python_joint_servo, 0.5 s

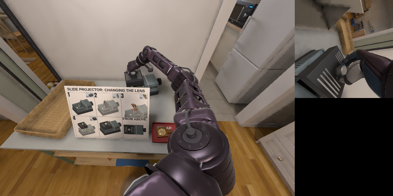R joints 56 60 -39 60 92 -63 -80, 585 -447 186, 37 -25 -89, 55 84 0, 23, tips 12 19 104, 19 55 106, 5 54 105, -9 36 47, -18 35 43. Torso joints 670. Base. Head -48 47. Camera 105 -62 610, 45 -50 -74, -74 -67 0
arm.servo_j([0.976, 1.049, -0.680, 1.052, 1.608, -1.101, -1.391])
arm.gripper.move(0.023)
arm.move_thumb(0.012, 0.019, 0.104)
arm.move_index(0.019, 0.055, 0.106)
arm.move_middle(0.005, 0.054, 0.105)
arm.move_ring(-0.009, 0.036, 0.047)
arm.move_little(-0.018, 0.035, 0.043)
torso.move(0.670)
base.move(0.000, 0.000, 0.000)
head.move(-0.835, 0.828)

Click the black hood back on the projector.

arm.servo_j([0.956, 1.053, -0.679, 1.062, 1.610, -1.077, -1.396])
arm.gripper.move(0.008)
arm.move_thumb(0.013, 0.038, 0.099)
arm.move_index(0.018, 0.044, 0.103)
arm.move_middle(0.005, 0.046, 0.102)
arm.move_little(-0.018, 0.034, 0.043)
